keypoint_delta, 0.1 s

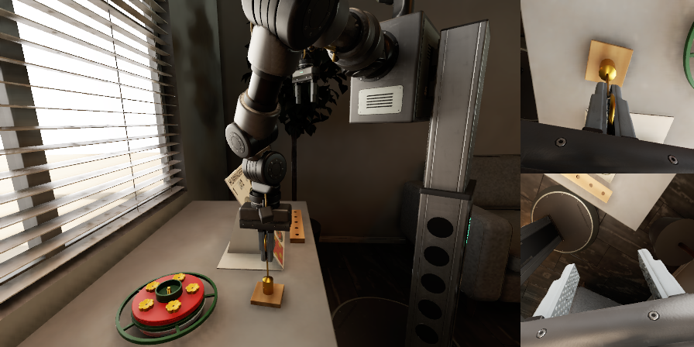R 192 -86 1058, 0 100 0, -61 0 79, 70. L 6 301 515, 0 100 1, -97 0 23, 4. Base. Camera 410, -1 20 98, 100 3 0

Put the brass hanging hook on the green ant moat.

R500500500 L497473498505500500497500502 B500500500
